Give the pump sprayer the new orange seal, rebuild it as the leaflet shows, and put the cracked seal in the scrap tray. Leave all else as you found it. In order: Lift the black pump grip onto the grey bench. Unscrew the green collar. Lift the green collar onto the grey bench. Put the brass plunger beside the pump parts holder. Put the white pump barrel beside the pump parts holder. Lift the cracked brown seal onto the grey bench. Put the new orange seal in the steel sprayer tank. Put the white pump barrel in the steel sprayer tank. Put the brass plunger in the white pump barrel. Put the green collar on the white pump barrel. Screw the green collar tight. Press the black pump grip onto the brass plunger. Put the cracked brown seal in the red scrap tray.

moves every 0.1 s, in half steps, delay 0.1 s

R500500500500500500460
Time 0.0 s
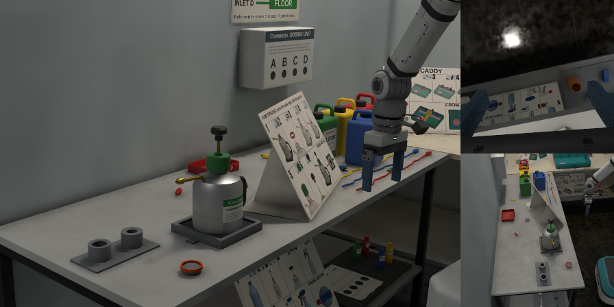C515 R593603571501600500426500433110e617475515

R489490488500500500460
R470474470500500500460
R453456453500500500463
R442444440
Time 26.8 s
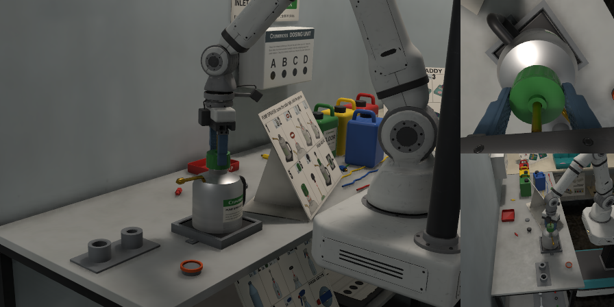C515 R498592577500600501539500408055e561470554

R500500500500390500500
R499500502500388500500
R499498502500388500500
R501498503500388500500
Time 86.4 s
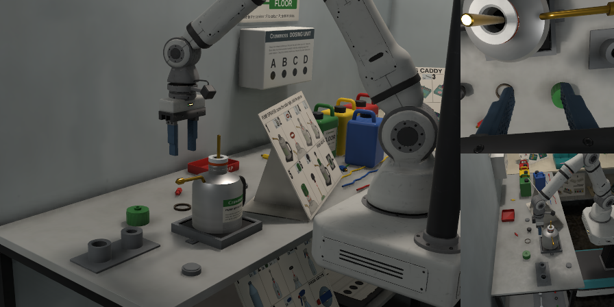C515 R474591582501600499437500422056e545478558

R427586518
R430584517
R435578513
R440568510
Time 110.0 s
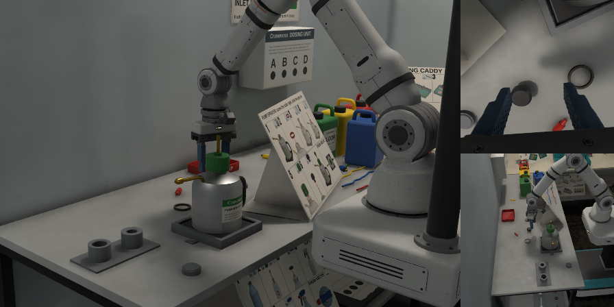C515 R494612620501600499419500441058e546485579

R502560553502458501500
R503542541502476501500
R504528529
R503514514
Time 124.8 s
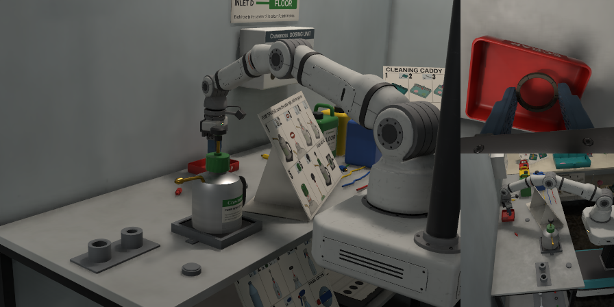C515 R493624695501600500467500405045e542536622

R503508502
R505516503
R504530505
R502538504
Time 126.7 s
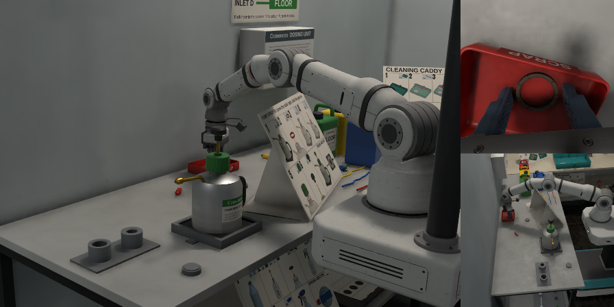C515 R494632696501600500467500405055e542541623

R517402473500500500540
R522402464500500500540
R526412462498500499540
R520434470498500499540
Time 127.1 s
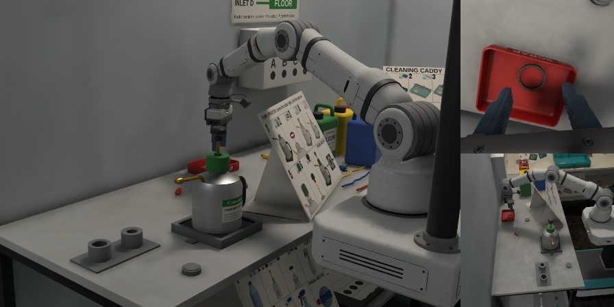C515 R497612691500600501467501405057e545522617

R513458482498500499533
R506480492
hold
hold
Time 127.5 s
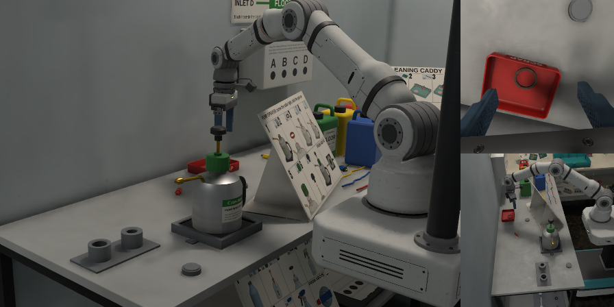C515 R500602686501600500467500405093e548512613

hold
hold
hold
hold
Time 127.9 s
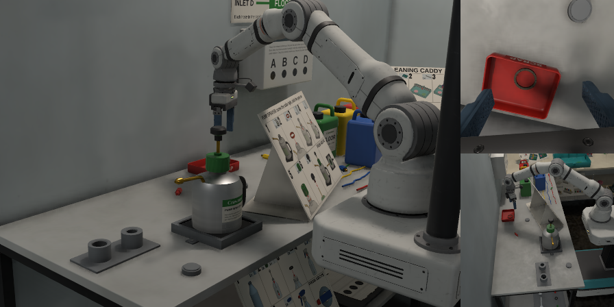C515 R500602686501600500467500405099e548512613

hold
hold
hold
hold
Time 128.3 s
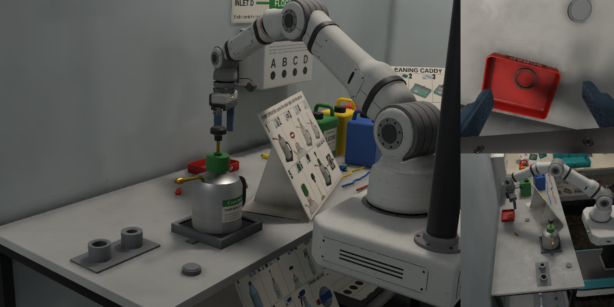C515 R500602686501600500467500405099e548512613

done
